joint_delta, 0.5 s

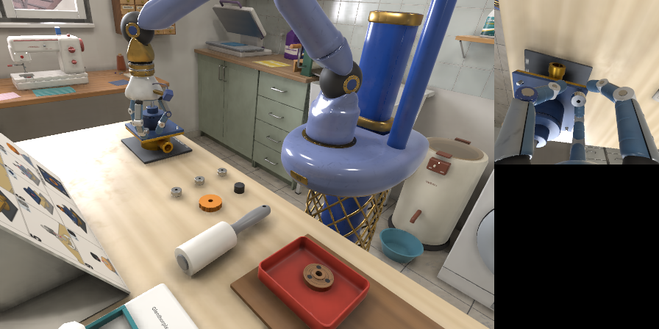R joints 24 37 -14 87 10 57 -25, 494 -287 87, 0 0 -100, 96 -28 0, 39, tips 0 -26 147, 23 13 147, -23 20 148. Torso joints 559. Base. Camera 801 448 410, -60 -64 -48, -75 65 6

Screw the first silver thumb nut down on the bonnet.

R513499499504500501487491t500500500i500500500m507486495 B500500500
